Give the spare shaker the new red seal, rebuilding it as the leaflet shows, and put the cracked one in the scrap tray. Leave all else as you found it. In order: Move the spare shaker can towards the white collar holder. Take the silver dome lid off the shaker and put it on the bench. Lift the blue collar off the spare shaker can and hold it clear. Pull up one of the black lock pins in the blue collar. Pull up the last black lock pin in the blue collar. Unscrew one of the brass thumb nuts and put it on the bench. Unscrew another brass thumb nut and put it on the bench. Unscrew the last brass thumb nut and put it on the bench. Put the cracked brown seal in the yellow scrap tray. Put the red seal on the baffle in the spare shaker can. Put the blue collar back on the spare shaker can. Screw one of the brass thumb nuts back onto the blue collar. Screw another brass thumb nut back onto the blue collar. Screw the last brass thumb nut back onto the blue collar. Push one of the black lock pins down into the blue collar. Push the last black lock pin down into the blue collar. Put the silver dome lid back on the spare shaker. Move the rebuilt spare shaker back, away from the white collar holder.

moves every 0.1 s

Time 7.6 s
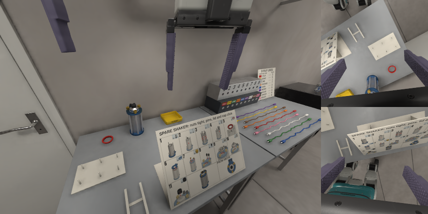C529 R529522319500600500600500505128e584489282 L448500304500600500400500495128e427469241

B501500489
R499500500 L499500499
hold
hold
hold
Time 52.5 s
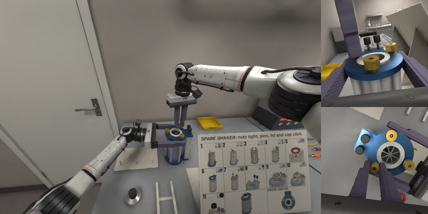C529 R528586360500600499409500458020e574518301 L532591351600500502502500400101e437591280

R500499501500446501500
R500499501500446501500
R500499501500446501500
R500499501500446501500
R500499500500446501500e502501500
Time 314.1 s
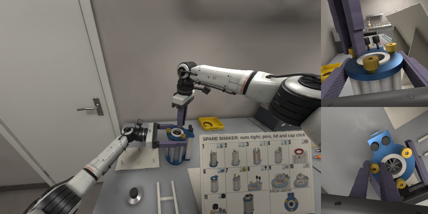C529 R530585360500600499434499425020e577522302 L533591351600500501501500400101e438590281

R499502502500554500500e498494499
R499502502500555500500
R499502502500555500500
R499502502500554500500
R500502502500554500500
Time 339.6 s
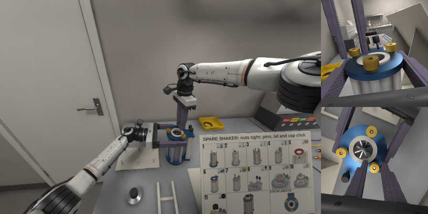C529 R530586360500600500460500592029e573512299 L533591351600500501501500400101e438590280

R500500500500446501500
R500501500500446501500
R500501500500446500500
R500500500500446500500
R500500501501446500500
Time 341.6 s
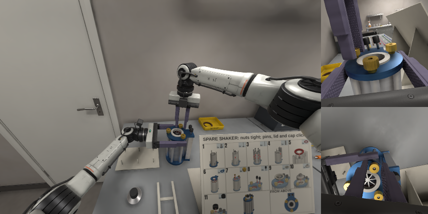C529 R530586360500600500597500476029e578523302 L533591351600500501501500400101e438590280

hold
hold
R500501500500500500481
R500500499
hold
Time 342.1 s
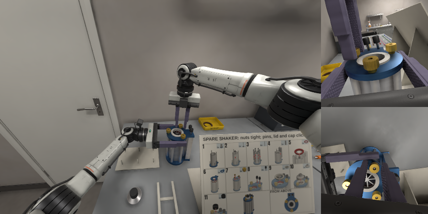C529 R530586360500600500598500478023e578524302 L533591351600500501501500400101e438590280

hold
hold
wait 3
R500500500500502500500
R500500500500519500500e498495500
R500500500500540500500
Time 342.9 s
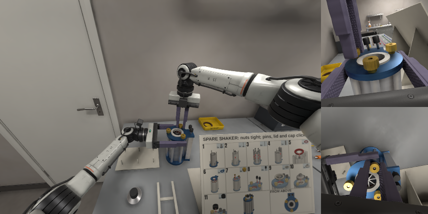C529 R530586360500600500594500466020e578523301 L533591351600500501501500400101e438590280

R500500500500551500500
R500500500499554500500
R500500500499554500500
R500500500500554500500
R500500500500554500500
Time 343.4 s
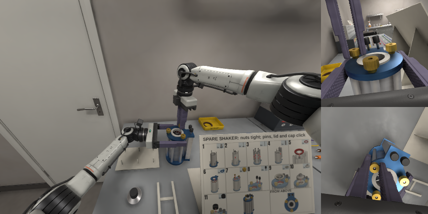C529 R530586360499600500520500402020e578521301 L533591351600500501501500400101e438590280

R500500500499553500500e497494499
R500500500499553500500
R500500500499554500500
R500500500499554500500
R500500500499554500500
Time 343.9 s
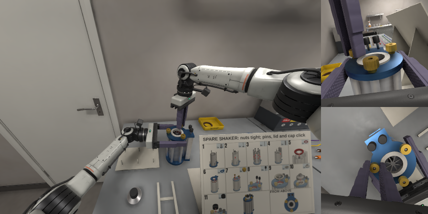C529 R530586360499600500426500432020e577518300 L533591351600500501501500400101e438590280

R500500500499554500500
R500500500499554500500e496493498
R500500500500554500500
R500500500500554500500
R500500500499555500500
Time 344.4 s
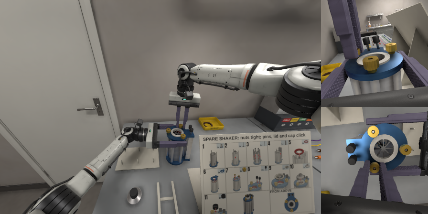C529 R530586360499600500404499528021e576515300 L533591351600500501501500400101e438590280

R500500500499555500500
R500500500500555499500
R500500500500555499500
R500500500500555500500
R500499500500554500500
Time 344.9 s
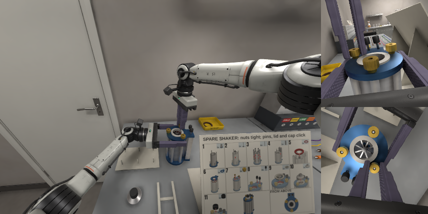C529 R530586360500600500476500597021e574513299 L533591351600500501501500400101e438590280

R500500500499555500500e493493498
R500500500499554500500
R500500500500542500500
R501500500500529500500
R500500500500521500500
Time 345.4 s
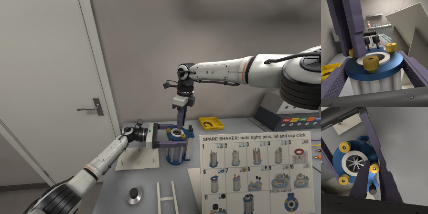C529 R530586360500600500557500582020e572510298 L533591351600500501501500400101e438590280

R500500500500519500500
R499500499499519500500e489491496
R499500499499518500500e477481492
R500500500500512500500
Re492494497
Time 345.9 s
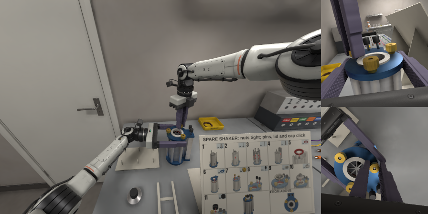C529 R530587360500600500579500562020e566504295 L534591351600500501501500400101e438590281

hold
hold
R500500500500500500515
R500500500500500500510
hold
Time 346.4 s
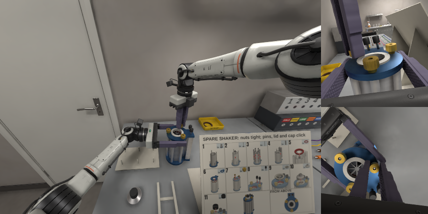C529 R530586360499600500579501561031e565503295 L533591351600500501501500400101e438590280

hold
hold
hold
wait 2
R500495500
R500490500500499500500
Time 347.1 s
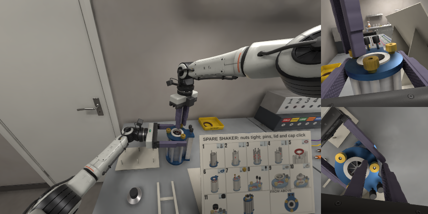C529 R530585360499600500579501561030e565503295 L533591351600500501501500400101e438590280

R501484499500494500500e504497499
R502482499500485500504e509501501
R504485498499471499500e516508503
R506489497499459499503e519510504
R508491497500452500500
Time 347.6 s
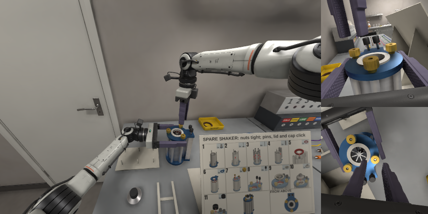C529 R532577359500600499538500593034e571505295 L533591351600500501501500400101e438590280

R508493495500448500500
R507494495500446500500
R507494496500446500503
R508494495500446500500
R508495495500446500505
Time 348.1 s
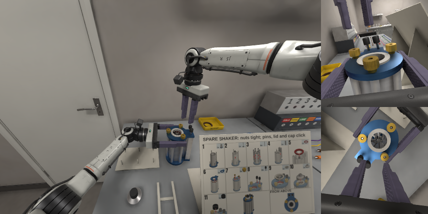C529 R537573356500600500439500580038e579506295 L533591351600500501501500400101e438590280

R508496495499446500500
R508498495499448500500
R507503496500455500500e511502498
R506507497500463500500
R503509498499476500500
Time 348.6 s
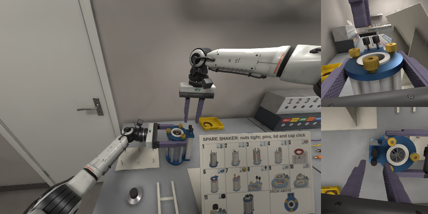C529 R540574354500600500400500507038e586508294 L533591351600500501501500400101e438590281

R501509499500489500500
R500506500
R500502500
R500500500499500500500
R500500500
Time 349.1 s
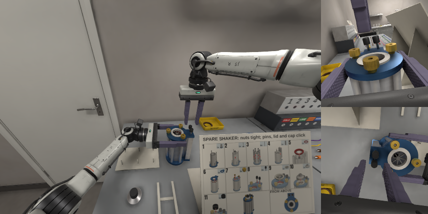C529 R541576354501600499400501501038e587509295 L533591351600500501501500400101e438590280

hold
hold
R500502503497500500500
R500504504494500501500
R500509504494500501500
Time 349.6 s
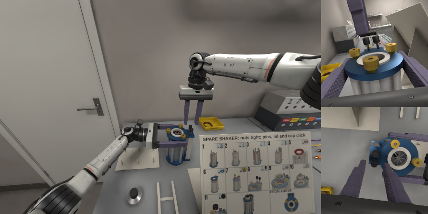C529 R541578355500600494400500501038e584511296 L533591351600500501501500400101e438590280

R500513502496500500500
R500513500498499500500
R500510500
R500505500
hold
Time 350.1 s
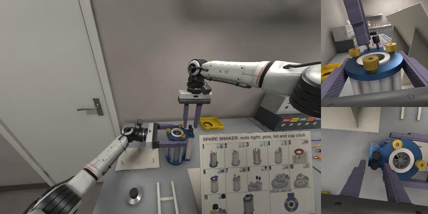C529 R540583355500600491400500500038e582515298 L533591351600500501501500400101e438590280

hold
R500500500500501500470
hold
R500500500500500500500
hold
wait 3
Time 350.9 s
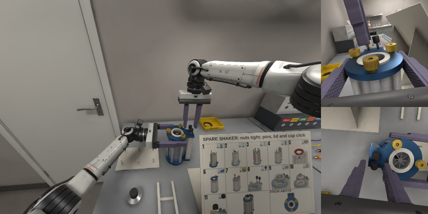C529 R541583355500600491400500501038e582515298 L533591351600500501501500400101e438590280

hold
hold
hold
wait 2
R501500500502500500500
R501500499505500500500
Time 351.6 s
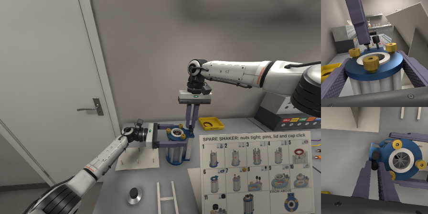C529 R541583355500600492400500501014e583514298 L533591351600500501501500400101e438590280

R501500499506500499500
R501500500505500499500
R501500500503500500500
hold
hold
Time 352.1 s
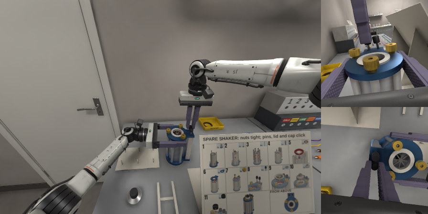C529 R541583354499600500400499501014e588512296 L533591351600500501501500400101e438590280

hold
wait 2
R500501500
R500503500
R500506500
R500507501
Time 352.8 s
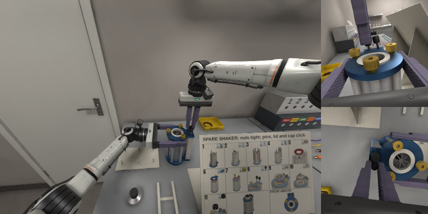C529 R541584354500600500400500501014e588512296 L533591351600500501501500400101e438590281

R500507501
R500507500
R500508500
R500509501
R500511501
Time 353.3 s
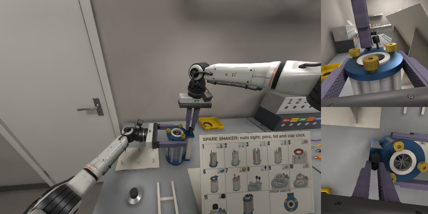C529 R541586354500600500400500501014e588513296 L533591351600500501501500400101e438590281

R500512501
R500511500
R500511500
R500512501
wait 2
R500509500
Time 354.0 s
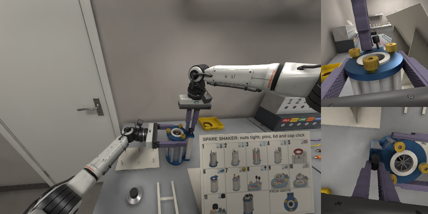C529 R541587355500600500400500501014e588514297 L533591351600500501501500400101e438590281

R500505500
R500502501
R500499501
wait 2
R500500500
R500501500500500500523
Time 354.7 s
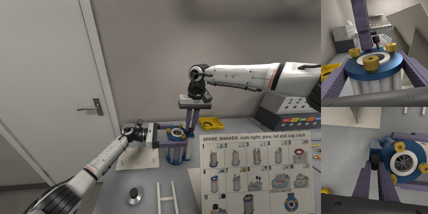C529 R541587354500600500400500501014e588514296 L533591351600500501501500400101e438590280

hold
hold
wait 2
R500501500
hold
hold
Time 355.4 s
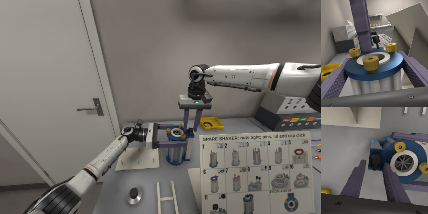C529 R541587354500600499400500501037e588514296 L533591351600500501501500400101e438590280

R499498497499500500500
R499496494496500500500
R500493490494500500500
R500492488492500500500
R499492490493500500500
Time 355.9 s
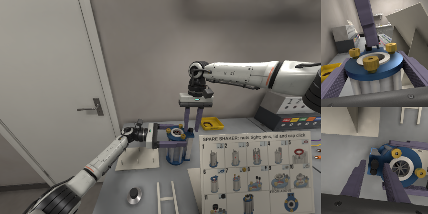C529 R541584350500599490400500501037e587514297 L533591351600500501501500400101e438590280

R499495492495500500500
hold
hold
R500500500500500500470
hold
hold
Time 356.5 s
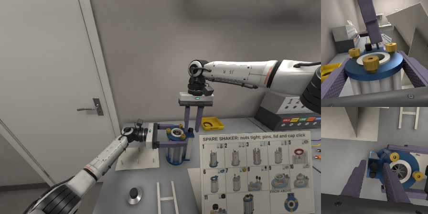C529 R540583348500599487400500501027e586514297 L533591351600500501501500400101e438590280

hold
hold
hold
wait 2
R501501500503500500500
R501501499507500500500
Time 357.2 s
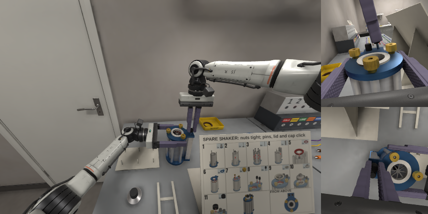C529 R541583348500600490400500501014e587513296 L533591351600500501501500400101e438590280

R501501499509500499500e514488490
R501500499508499499500
R501500500504499500500
R501500500501500500500
hold
hold
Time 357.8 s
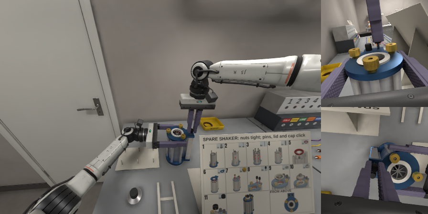C529 R541583347500600499400500500014e592510293 L533591351600500501501500400101e438590280

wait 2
R501501501
R501503500
R501506500
R501507500
R501508500
R501508500
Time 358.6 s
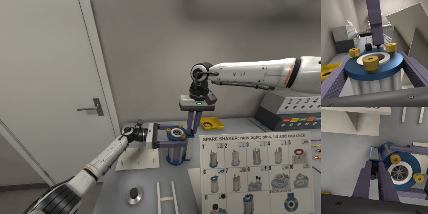C529 R541585347500600500400500500014e592510293 L533591351600500501501500400101e438590280

R501508500
R501510500
R501511500
R501512500
R501512500
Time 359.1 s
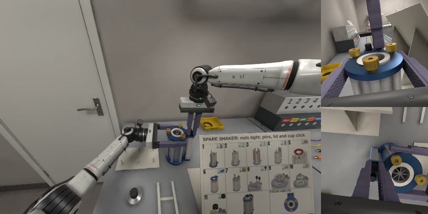C529 R541587347500600500400500500014e593511294 L533591351600500501501500400101e438590281

R500511500
R500511500
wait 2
R501508500
R501505500
R500502500
R500499500
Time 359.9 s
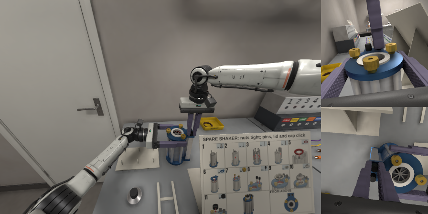C529 R541587347500600500400500500014e593511294 L533591351600500501501500400101e438590280

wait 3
R500498500
hold
hold
R500499500
R500500500500500500514
R500501500500500500512
hold
hold
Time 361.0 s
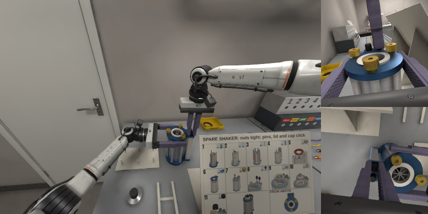C529 R541587347500600500400500500024e593511294 L533591351600500501501500400101e438590280

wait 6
R500501501
hold
hold
hold
R500496500
